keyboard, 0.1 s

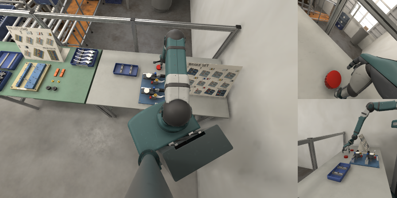R 119 936 747, 0 100 0, 5 0 100, 47, tips 15 4 125, 15 90 125, 6 43 74. Base. Head -25 68. Camera 1002, 0 93 37, 100 0 0

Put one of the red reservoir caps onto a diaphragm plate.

> a7 f10 s1 q1
